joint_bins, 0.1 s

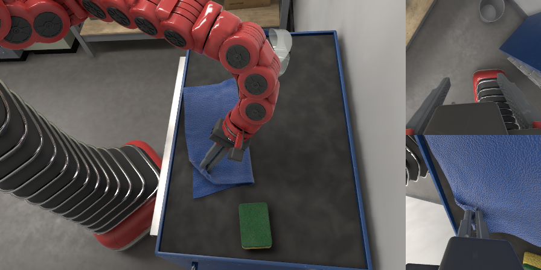R joints 5 34 32 -6 -35 -32 -97, 287 -535 36, -55 19 -81, 42 -78 -47, 5. L joints 50 36 -31 4 19 -38 20, 655 168 211, 0 0 -100, 0 -100 0, 80. Torso joints 789. Camera 174 -816 719, 20 45 -87, 76 -63 -15

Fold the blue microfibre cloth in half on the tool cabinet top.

128 128 128 128 128 128 128 21 128 128 128 128 128 128 128 255 128
